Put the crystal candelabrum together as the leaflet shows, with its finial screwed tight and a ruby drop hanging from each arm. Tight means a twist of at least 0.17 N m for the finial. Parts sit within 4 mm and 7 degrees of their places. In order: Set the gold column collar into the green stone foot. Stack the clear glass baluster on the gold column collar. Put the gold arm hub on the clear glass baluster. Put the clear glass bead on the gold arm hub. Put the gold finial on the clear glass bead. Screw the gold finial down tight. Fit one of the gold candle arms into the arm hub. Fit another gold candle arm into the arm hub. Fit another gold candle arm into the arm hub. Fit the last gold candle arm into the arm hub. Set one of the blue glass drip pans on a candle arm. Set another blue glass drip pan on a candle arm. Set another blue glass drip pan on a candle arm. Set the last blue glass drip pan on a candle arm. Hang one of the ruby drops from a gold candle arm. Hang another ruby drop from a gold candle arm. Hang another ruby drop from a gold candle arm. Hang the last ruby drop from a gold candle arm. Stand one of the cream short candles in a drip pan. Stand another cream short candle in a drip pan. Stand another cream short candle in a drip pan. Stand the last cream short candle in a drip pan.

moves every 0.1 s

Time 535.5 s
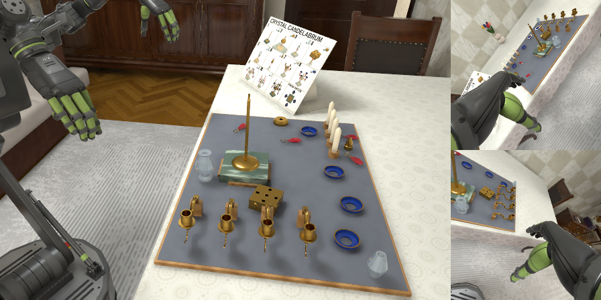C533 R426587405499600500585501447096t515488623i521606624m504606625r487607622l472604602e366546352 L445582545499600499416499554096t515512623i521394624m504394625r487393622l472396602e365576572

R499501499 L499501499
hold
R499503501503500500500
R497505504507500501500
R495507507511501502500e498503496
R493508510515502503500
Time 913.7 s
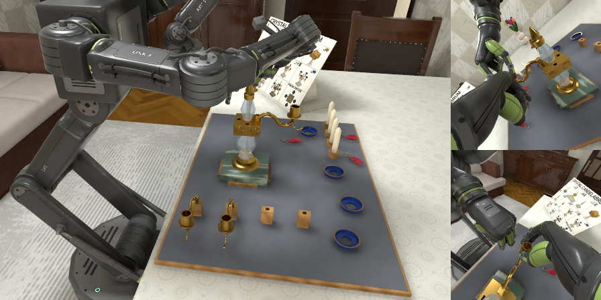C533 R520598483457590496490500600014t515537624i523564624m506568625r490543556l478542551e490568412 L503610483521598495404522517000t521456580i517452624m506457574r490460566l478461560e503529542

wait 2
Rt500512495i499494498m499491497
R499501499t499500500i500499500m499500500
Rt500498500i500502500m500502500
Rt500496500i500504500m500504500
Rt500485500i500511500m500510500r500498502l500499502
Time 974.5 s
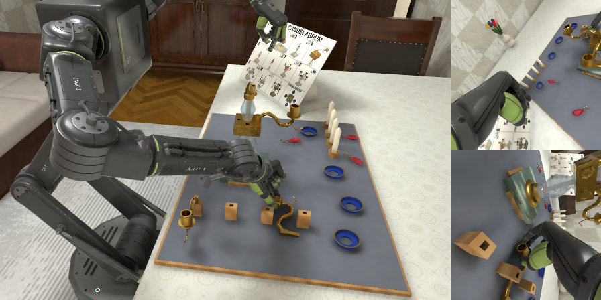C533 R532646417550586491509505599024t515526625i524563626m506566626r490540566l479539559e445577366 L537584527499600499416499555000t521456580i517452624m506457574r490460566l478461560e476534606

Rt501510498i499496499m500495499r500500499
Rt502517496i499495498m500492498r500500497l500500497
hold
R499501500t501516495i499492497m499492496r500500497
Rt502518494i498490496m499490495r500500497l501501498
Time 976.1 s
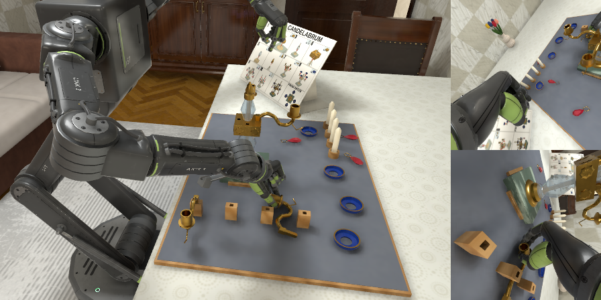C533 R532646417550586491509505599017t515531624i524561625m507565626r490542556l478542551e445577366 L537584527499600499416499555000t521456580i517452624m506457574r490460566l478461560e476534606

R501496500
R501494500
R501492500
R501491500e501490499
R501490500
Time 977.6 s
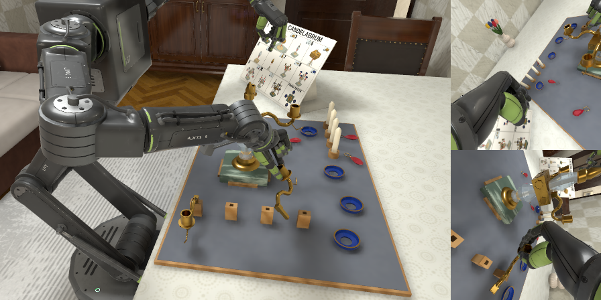C533 R534624417550586491508505600011t516534623i524554623m508565625r490543556l478542551e444569364 L537584527499600499416499555000t521456580i517452624m506457574r490460566l478461560e476534606

R499490500
R500494500t499524490i498496499
R500497501
hold
hold
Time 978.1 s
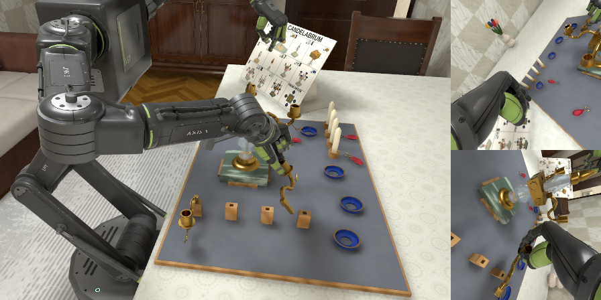C533 R534622417550586491509505599011t514534623i523554623m508565625r490543556l478542551e443568364 L537584527499600499416499555000t521456580i517452624m506457574r490460566l478461560e476534606

R499500500
Ri500498498m497479490
hold
hold
R499500499499502500500
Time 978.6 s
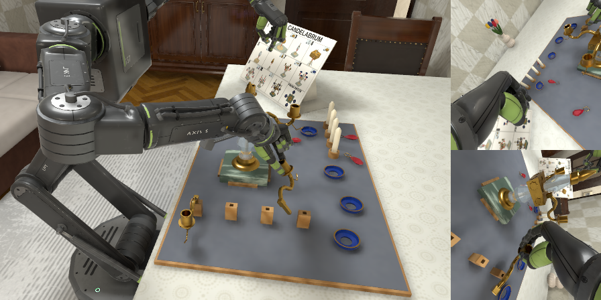C533 R534622417550586491509505599011t515534623i523554622m506565625r490543556l478542551e443568364 L537584527499600499416499555000t521456580i517452624m506457574r490460566l478461560e476534606

R499499498499504500500
R500497496499507500500i499498500
R500496494499510499500
R501496492499513499500e497490498
R501496491499515500500
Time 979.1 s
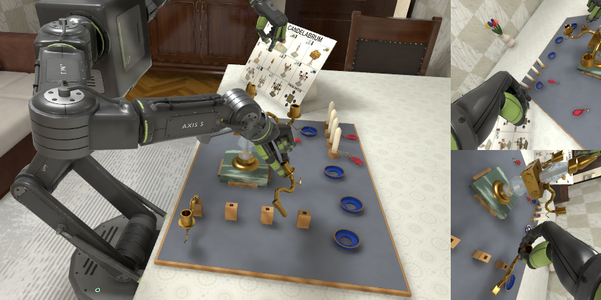C533 R534620413547586481527507596011t515534623i523554623m506565625r490543556l478542551e442566363 L537585527499600499416499555000t521456580i517452624m506457574r490460566l478461560e476534606

R501496490498516500500
R501497489498516500500
R502500488498516500500
R502501487498516500500
R502503487498517500500
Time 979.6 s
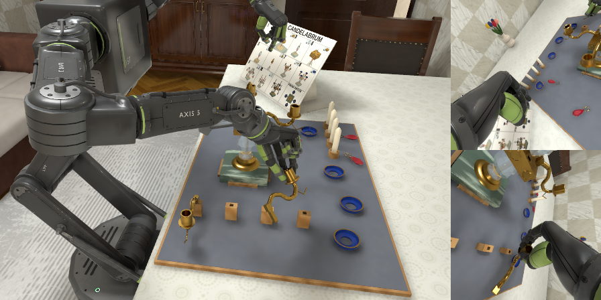C533 R535619405539585465554510584011t515534623i523554623m506565625r490543556l478542551e441564363 L537584527499600499416499555000t521456580i517452624m506457574r490460566l478461560e476535605

R502504487498517500500
R502505487499516500500
R502506486498516500500
R502506485498516500500t499524490i500499500m499478489
R503504485498516500500
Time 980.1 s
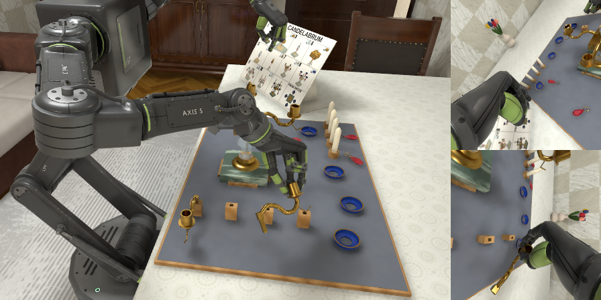C533 R537622397526584453577512563010t515534623i523555624m504565625r490543556l478542551e443566363 L537584527499600499416499555000t521456580i517452624m506457574r490460566l478461560e476535605

R503504485498516500500
R503505485498516500500
R502506485498516500500
R503506485498516499500e509498504
R503507486498516499500
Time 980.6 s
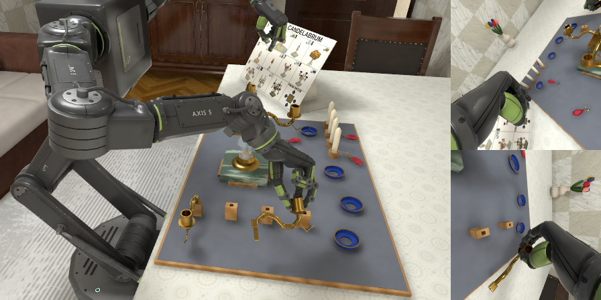C533 R538624387510583445592513537010t515535623i523555624m504565625r490543556l478542551e447567365 L537584527499600499416499555000t521456580i517452624m506457574r490460566l478461560e476534606

R502509488498515500500
R501514490498515501500
R501516492498515500500t497523490m501478488
R501520494498513500500
R500522496498511500500
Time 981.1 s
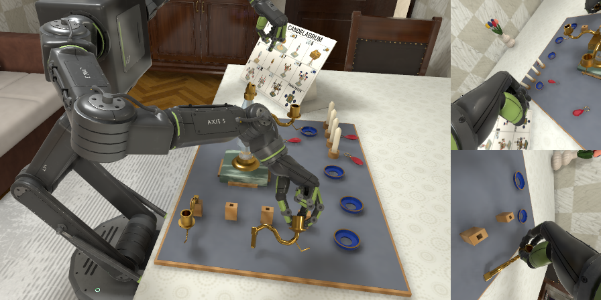C533 R538633382494581442598515511007t516537623i523554624m498563624r490543556l478542551e453571369 L537584527499600499416499555000t521456580i517452624m506457574r490460566l478461560e476534606

R500522497499508500500
R500519498499505500500t495520491i500498499m506478488
R499514499500503500500
R499509500t494521491i499499499m502479489
R499506503t498526489i499501500m494482491
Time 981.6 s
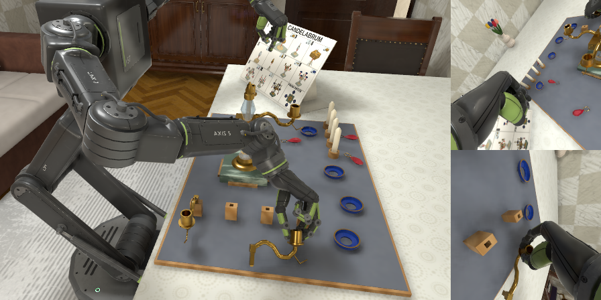C533 R538641382490581442599515504011t508533623i523553623m507565624r490543556l478542551e456575371 L537584527499600499416499555000t521456580i517452624m506457574r490460566l478461560e476534606

R499506505t504526490i500503501m495480490
R500506506t505524490i499494497
R500506506e505497502
R500506505
R500506504t502523491i500498500m502477489
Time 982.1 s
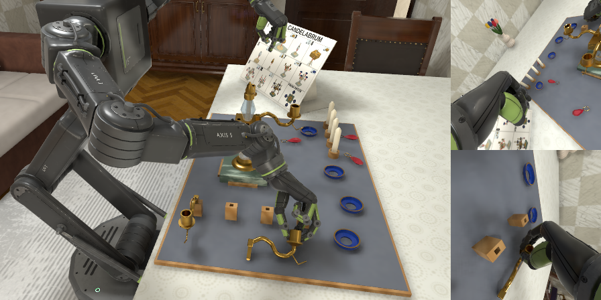C533 R539644384490581442599515504008t511535623i522550621m502565624r490543556l478542551e458576372 L537585527499600499416499555000t521456580i517452624m506457574r490460566l478461560e476535606

hold
R499503501
Rt501519493i499499500m507479489
Rt501521492i499498499m507478488
Rt501522491
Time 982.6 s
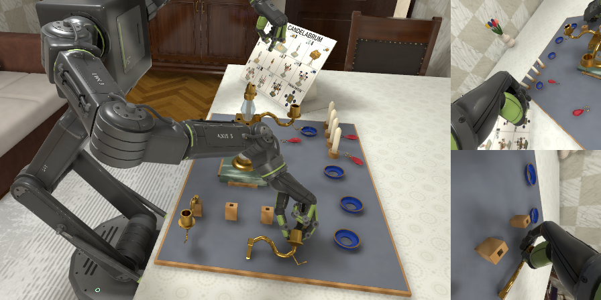C533 R539645385490581442599515504000t511543620i522550622m507553619r490543556l478542551e458576373 L537584527499600499416499555000t521456580i517452624m506457574r490460566l478461560e476534606

Rt506522492i500497499m498487496
Rt507517492i499495498m499495500
Rt503495504i502504503m500504505r500497510l501497509
Rt502495504m500502504
Rt502497503i501502502m500500502
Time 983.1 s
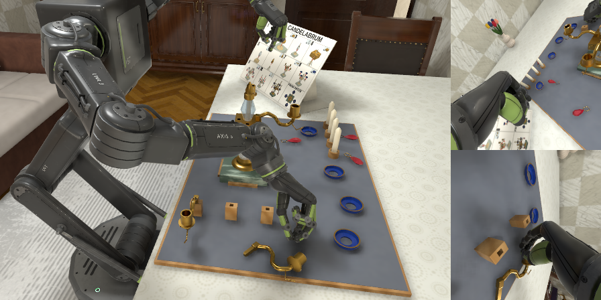C533 R539645385490581442599515504000t514541624i524554625m506556625r490540565l479539559e458576373 L537584527499600499416499555000t521456580i517452624m506457574r490460566l478461560e476535606

Rt501502501i500498501m500496501
Ri500497500m500496500r500500501
Ri500498500m500499500
Rt501514495i498493498m499494497r500500499l500500498
R500500500499501500500t501513495i498494498m499495497
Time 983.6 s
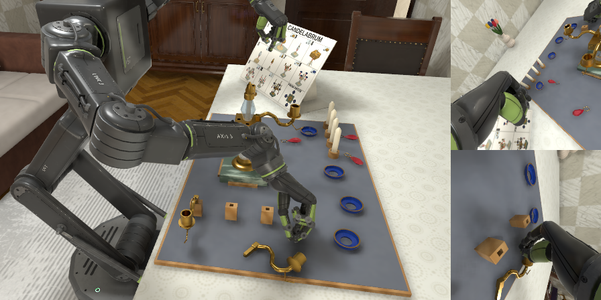C533 R538645385490581442599515504000t515544624i524551626m506552625r490540565l479539559e458576373 L537584527499600499416499555000t521456580i517452624m506457574r490460566l478461560e476534606

R500500500499502500500t501504498i499499499m500498499l500500499
R501499499498504499500t501492500i501510501m500507500r500500501l500500501
R502498498497507499500t500489501i501511501m500509501
R502498498497509498500t500486501i500510500m500511501
R503497498496511498500t500488500i500508499m500509500
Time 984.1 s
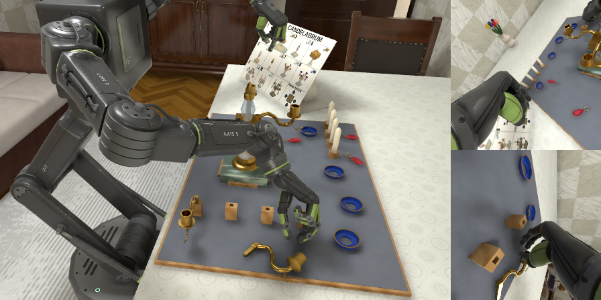C533 R539643384485578440599513491016t515532624i524563626m506563625r490540566l479539559e461577375 L537584527499600499416499555000t521456580i517452624m506457574r490460566l478461560e476534606

R504497497495512498500t500490500i500507499m500508500
R504497497495512498500t500490500i500509500m500509500
R503498496495512498500t500492500i500508500m500508500
R503498495495512498500
R503499494495512498500
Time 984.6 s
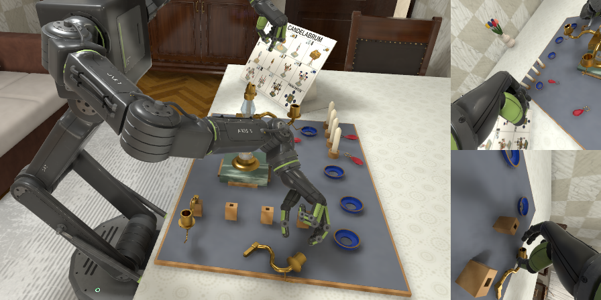C533 R541641381473573438594508468040t515520624i524574625m506574625r490540566l479539559e468579381 L537584527499600499416499555000t521456580i517452624m506457574r490460566l478461560e476534606

R503499493495512498500
R503499493495512498500
R503500493495512498500
R503500492495512498500
R503501492495512498500e513499516
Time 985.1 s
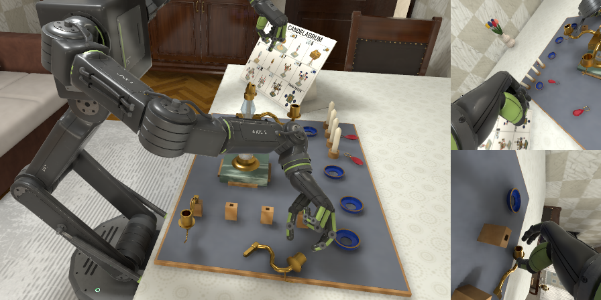C533 R542641377461569439585501447040t515519624i524574625m506574625r490540566l479539559e474582389 L537584527499600499416499555000t521456580i517452624m506457574r490460566l478461560e476534606

R503501493495512499500
R503502493495512498500
R501504494495511498500
R500504495496510498500
R499503497497508499500
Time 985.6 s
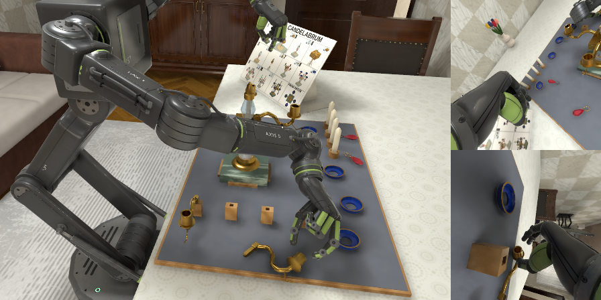C533 R543642374450565443572494430040t515519624i524574625m506574625r490540566l479539559e480584398 L537585527499600499416499555000t521456580i517452624m506457574r490460566l478461560e476534606

R499503498498505499500
R499503499
hold
R499501500500500500500
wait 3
R499501499
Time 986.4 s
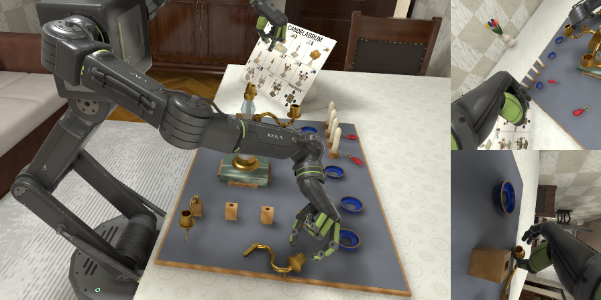C533 R543642374449565443569492428040t515519624i524574625m506574625r490540566l479539559e481585401 L537584527499600499416499555000t521456580i517452624m506457574r490460566l478461560e476534606

R498502498t500501500
R496503497i500499500m500499500
R495504496i499500500m501500500
R494506494t500505500i499498500m500498500r500500499
R494507493t500499500i500501500m500501500r500500501
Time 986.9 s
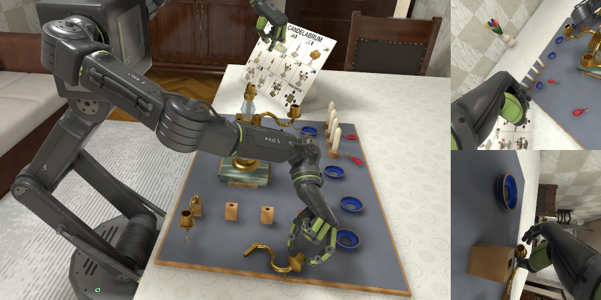C533 R541644372449565443569492428036t515522624i523573625m506573625r490540566l479539559e480586399 L537584527499600499416499555000t521456580i517452624m506457574r490460566l478461560e476534606

R494506494t500505500i500497500m500497500r500500499
R495505495t500499500i500499500m500499500r500500501
R496504496i500499500
R497503497
hold
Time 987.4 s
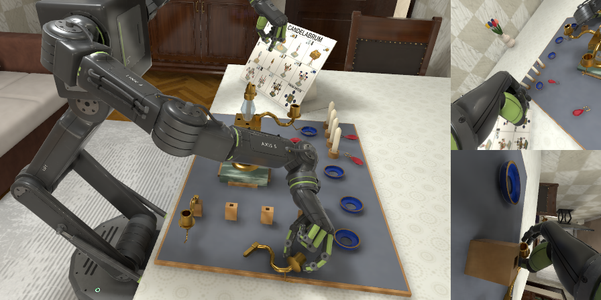C533 R539646370449565443569492428036t515522624i523572625m506572625r490540567l479539559e478587397 L537584527499600499416499555000t521456580i517452624m506457574r490460566l478461560e476534606

hold
Rr500500499
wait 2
R500500500t500503500i500499500m500499500
Rt501512498i500494499m500494499r500500498l500500499
Rt500505500i500498500m500498500r500501500l500499500
R500501500t501513497i500493499m500493498r500500498l500500498
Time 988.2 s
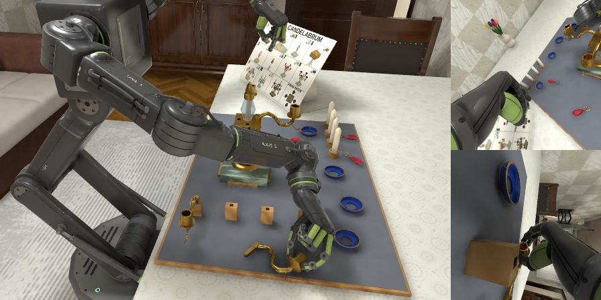C533 R539646370449565443569492428025t515529624i523569625m506569625r490540565l479539559e478587397 L537584527499600499416499555000t521456580i517452624m506457574r490460566l478461560e476534606

Rt499495501i500501501m500501501r500500501l500500501
R499501500t499493501m500502501
Rt499491502i500503501
Rt500497501i500501500
hold
Rt501508500i500494500m500495500
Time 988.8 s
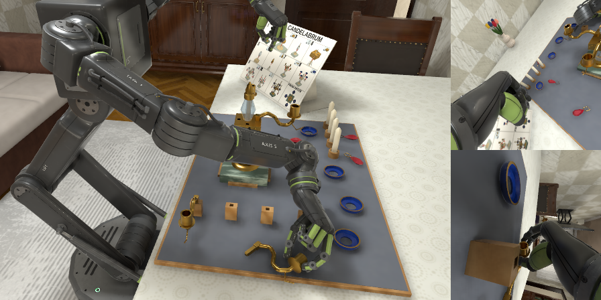C533 R539646370449565443569492428032t515523625i523570626m506570625r490540566l479539560e479587397 L537584527499600499416499555000t521456580i517452624m506457574r490460566l478461560e476534606

hold
Rt500507500i500494500m500499500
Rt500506500i500493500m500502500
Rt501512496i499493498m500494498r500500499l500500499
Rt502523491i498488495m499488495r500500497l501500497
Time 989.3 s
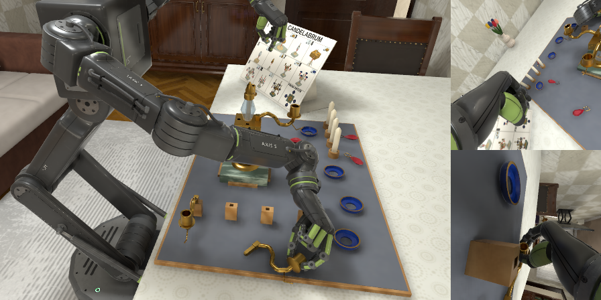C533 R539646370449565443569492428019t515531625i524564627m506566625r490540566l479539560e479587397 L537584527499600499416499555000t521456580i517452624m506457574r490460566l478461560e476534606

Rt504531486i497484493m499484493
Rt505530487r500500497l501500497
Rt505530487r500500497
Rt506530487l500500498
Ri498486495r500500497l500500498
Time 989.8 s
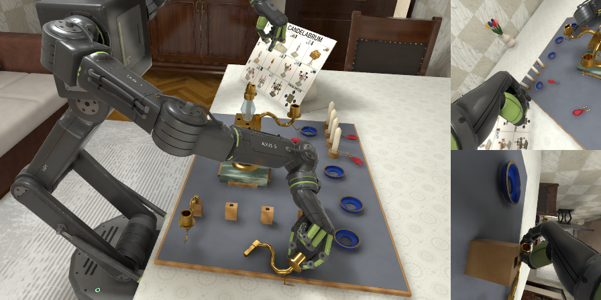C533 R539646370449565443569493428015t513533624i523561625m506565625r490540561l479539555e479587397 L537584527499600499416499555000t521456580i517452624m506457574r490460566l478461560e476534606

hold
Rt505528488r500501497l500501498
hold
hold
Rm500484494r500501499l500501499
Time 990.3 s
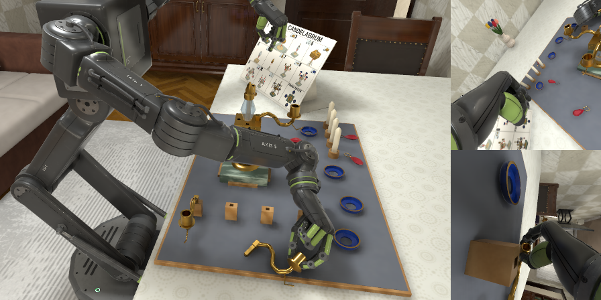C533 R539646370449565443569492428015t513533624i524561625m506565625r490541557l479540553e479587397 L537584527499600499416499555000t521456580i517452624m506457574r490460566l478461560e476534606

hold
hold
R500499500r499501499l500501499
R499497500
R499495500
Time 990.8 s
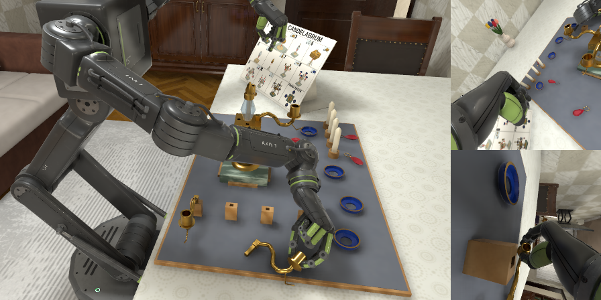C533 R539645370449565443569492428015t513533624i524561625m507565625r490542556l478542551e478587397 L537584527499600499416499555000t521456580i517452624m506457574r490460566l478461560e476534606

R499493500
R500490500
R500487499
R500484499
R500484500
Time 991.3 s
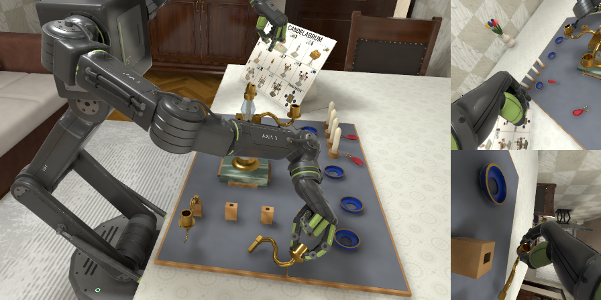C533 R539638370449565443569492428015t515533624i524561625m507564625r490542556l478542551e478584394 L537584527499600499416499555000t521456580i517452624m506457574r490460566l478461560e476534606

R499483501
R499483501e501486495
R499485500
R499487500
R499490500
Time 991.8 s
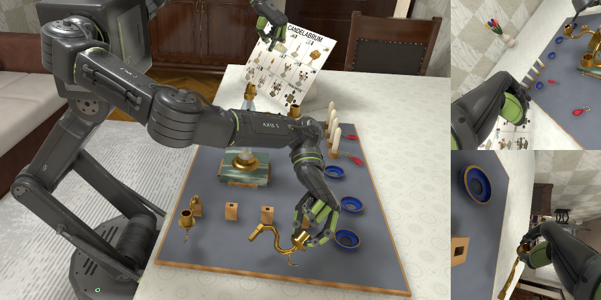C533 R539630370449565443569492429015t515533624i524561625m507564625r490542556l478542551e478579392 L537584527499600499416499555000t521456580i517452624m506457574r490460566l478461560e476534606

R500493500
R499496500
R499499500t501529488m499486494r500501499
hold
hold
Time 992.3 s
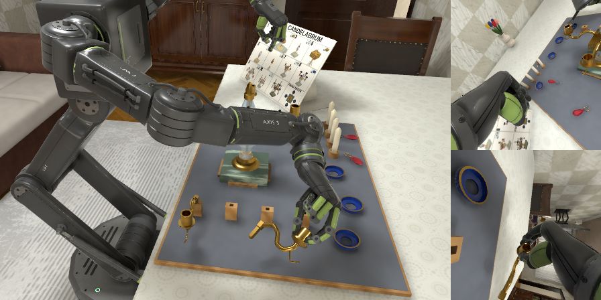C533 R539629370449565443569492428015t515533624i524561625m506564625r490543556l478542551e477578391 L537584527499600499416499555000t521456580i517452624m506457574r490460566l478461560e476534606

R499499501
R498498502502499499500
R497495503504499497500
R496493504506498495500
R497490507508498494500
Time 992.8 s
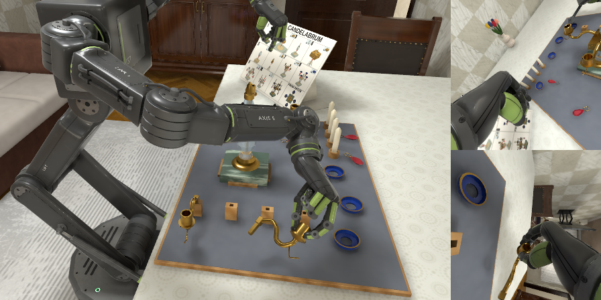C533 R539626372454571447571493430015t515533624i524561625m506564625r490543556l478542551e475576388 L537584527499600499416499555000t521456580i517452624m506457574r490460566l478461560e476534606

R497489507509497493500t500528488
R496489507509497493500
R495489507509497494500
R496489508509497494500
R496490509509498493500
